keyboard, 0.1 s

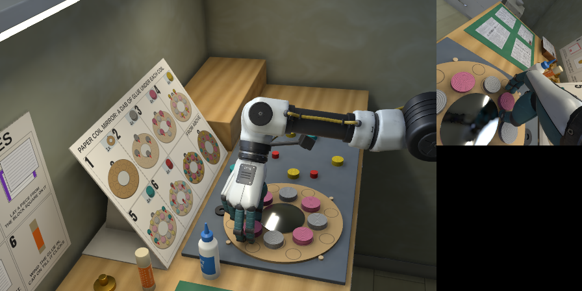R 25 653 729, 1 100 3, -40 3 -92, 47, tips 15 16 124, 24 79 125, 6 78 125, -10 40 59, -22 40 54. Base. Camera 684, -4 53 85, 100 7 0

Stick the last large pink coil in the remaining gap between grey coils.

> r3 z6
